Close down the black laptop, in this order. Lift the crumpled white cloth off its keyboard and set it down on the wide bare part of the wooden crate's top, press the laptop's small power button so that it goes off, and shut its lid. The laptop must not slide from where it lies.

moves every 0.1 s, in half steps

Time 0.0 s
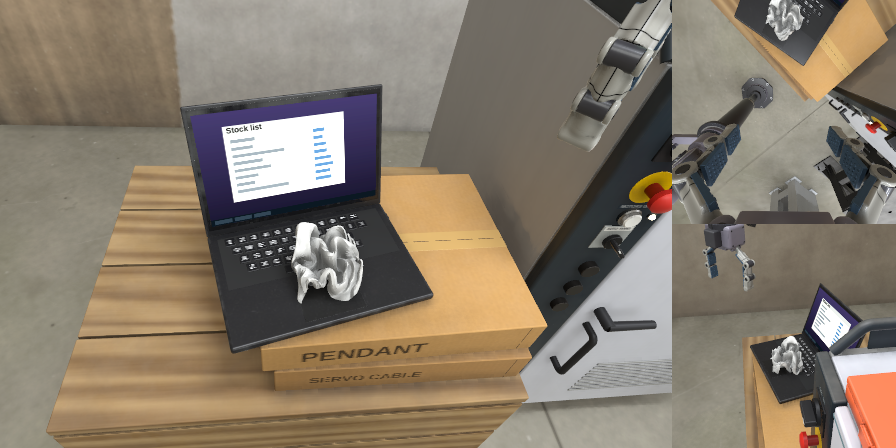C547 R553539319502600508561493579106

hold
R496502503
R493506505500498500500
R485512510500494500500
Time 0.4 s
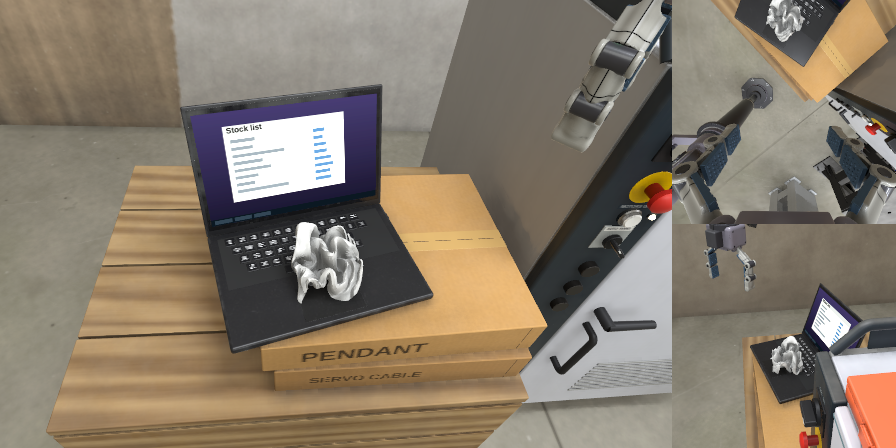C547 R552540320502600508560493580106

R476518518500490500500
R466526527500486500500
R457534535500484500500
R449544540500480500500
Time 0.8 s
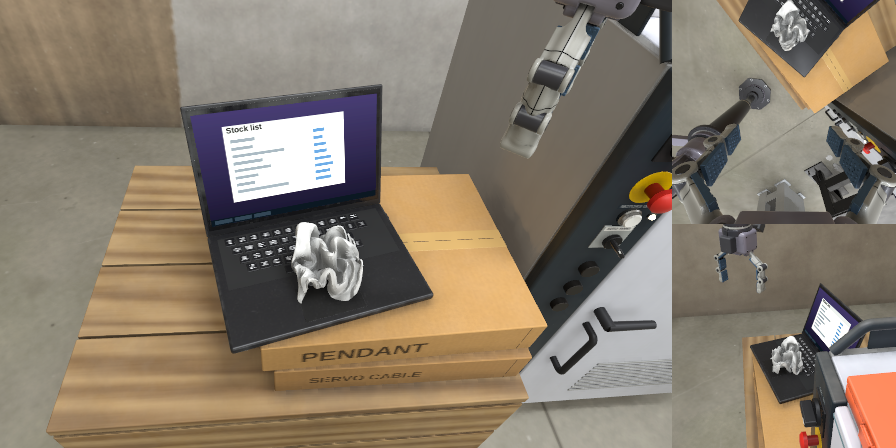C547 R544546326501600508551493586106

R444552545500478500500
R440556547500476500500
R442554545500478502500
R442558545500476502500
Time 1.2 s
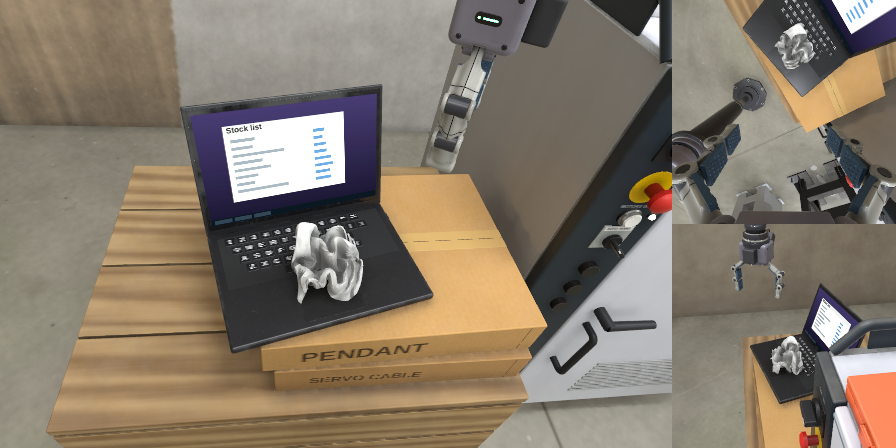C547 R532558336499600508536493593106

R446562544500476500500
R447566540500478500500
R451566536502478502500
R454566531502476502500
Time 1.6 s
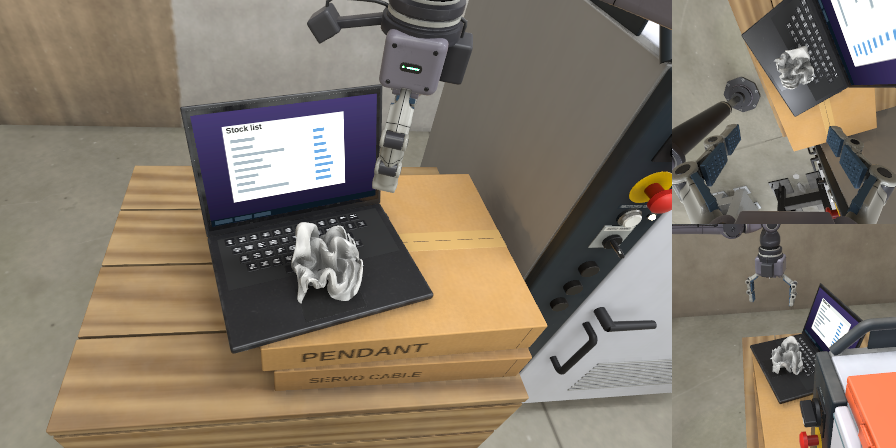C547 R522570343498600508521493597106

R460570530500476500500
R462574530500478500500
R464576530500478500500
R468574527500478500500
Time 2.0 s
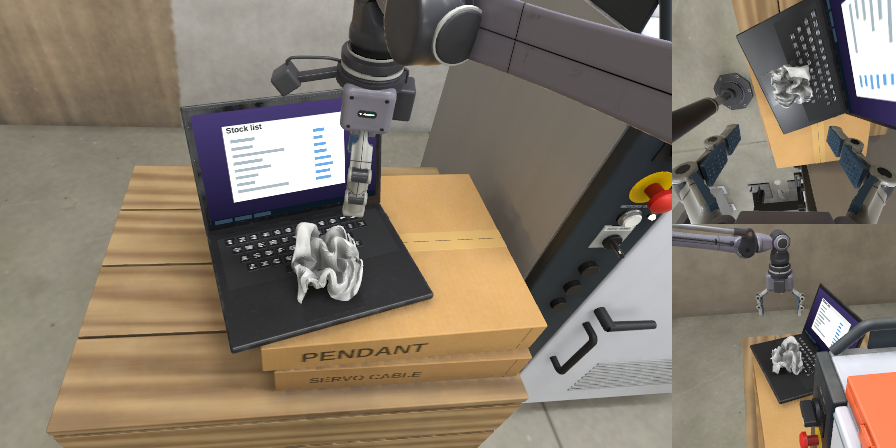C547 R513588351497600507502493600106

R473574520500478500500
R480566515500482502500
R487554508500486502500
R493538505500490500500
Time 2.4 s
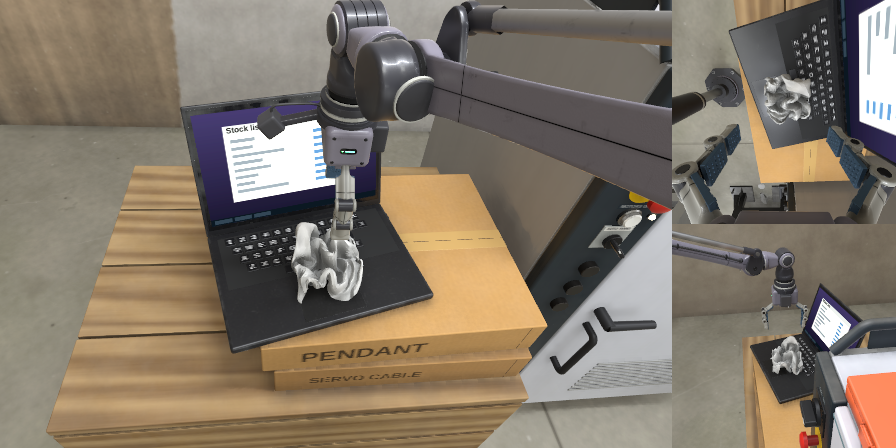C547 R510601353496600507489493599106

R496524503500494500500
R498514500
hold
hold
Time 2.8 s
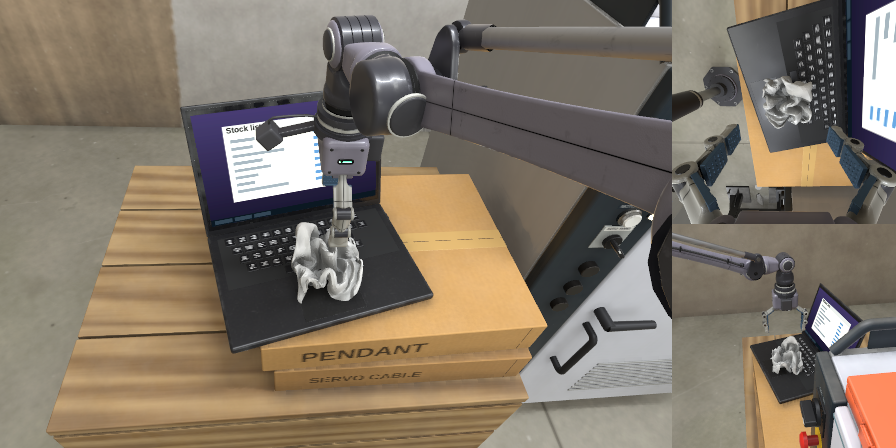C547 R509604353496600506488493599106

hold
R500506500
R500514502
R500528502
R503542504
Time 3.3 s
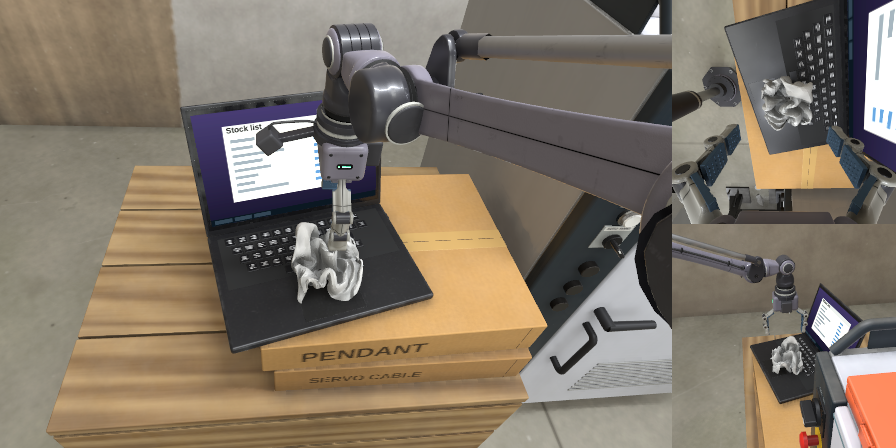C547 R509606354495600507488493599106

R503552504
R502556502
R500556500
R502556502
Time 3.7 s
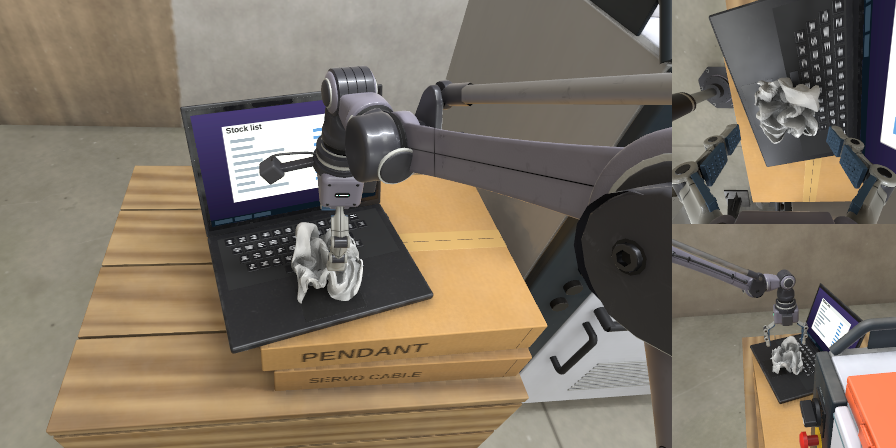C547 R510619354495600507488493599106

R500554502
R500554502
R500552500
R500546500
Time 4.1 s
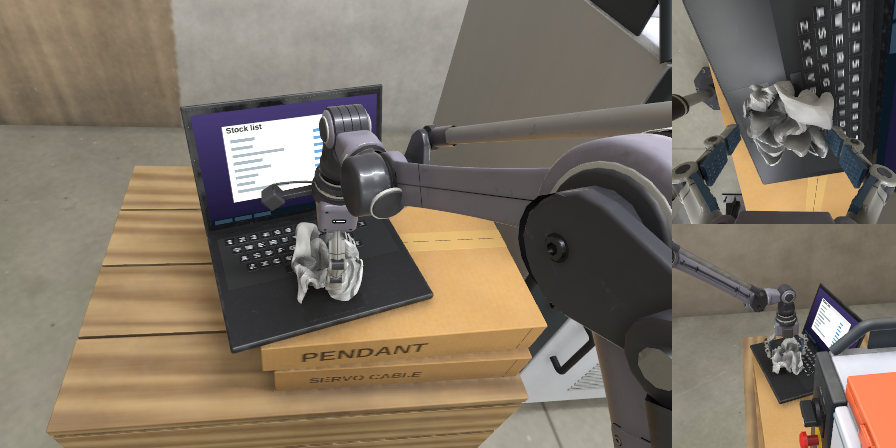C547 R510629354495600507488493599106

R500532500
R498520500
hold
R500502500
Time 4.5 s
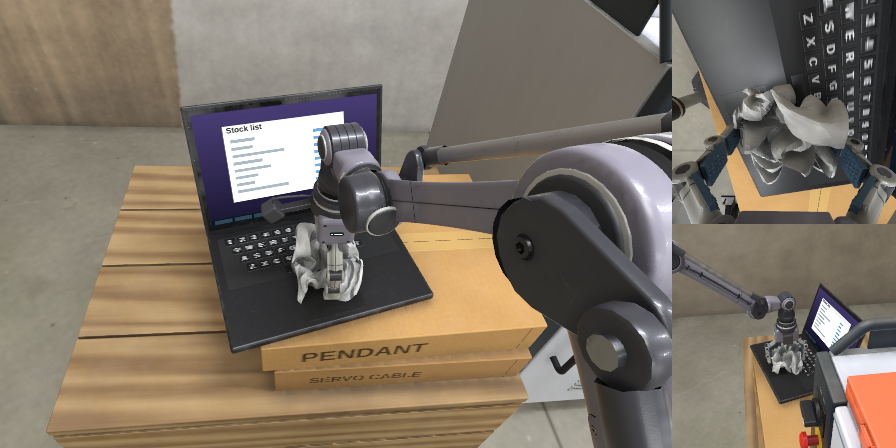C547 R510636355495600506488493599106

R500500500500500500484
hold
hold
hold
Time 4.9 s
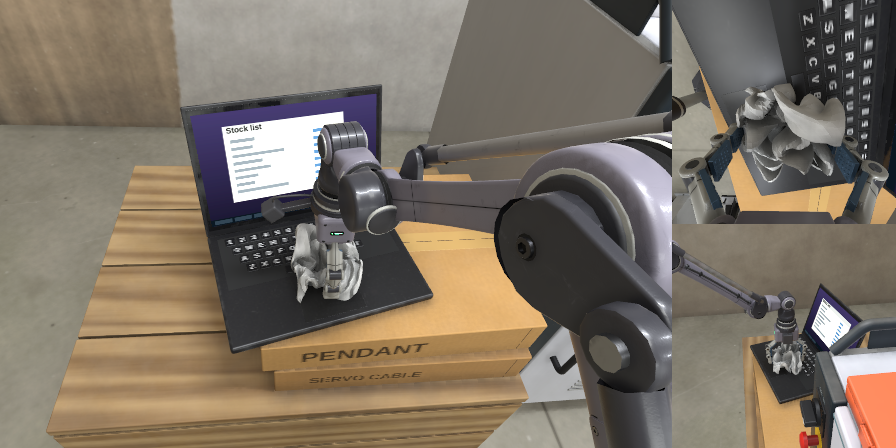C547 R510635354496600506488493599097

R500504500500500500490
R500504500500500500490
R500504500500500500490
R500504500500500500490
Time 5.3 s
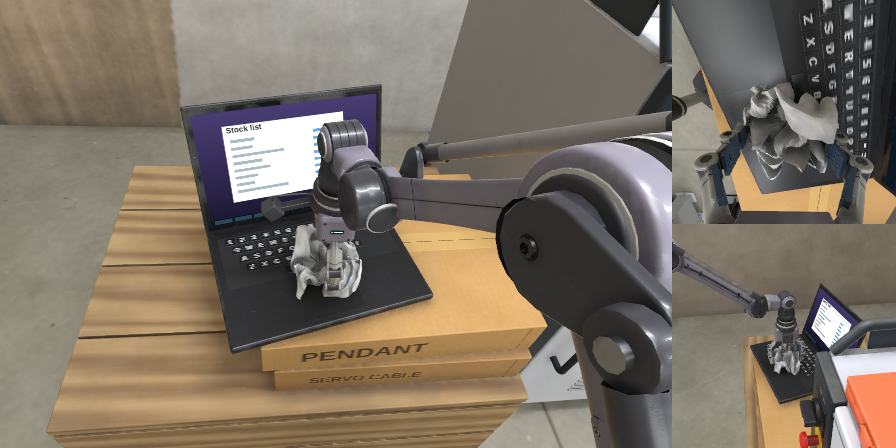C547 R510635354496600506488493599086

R500504502502498500490
R500504502502498500490
R500504500500500500490
R500502500500500502490
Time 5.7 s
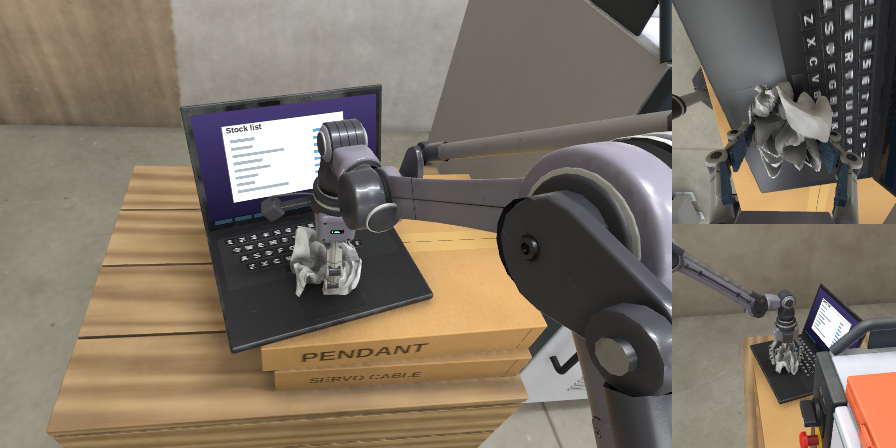C547 R510634354496600506487493599076

R500502500500500502490
R500504500502500500490
R500504500502500500490
R500504500500500500490
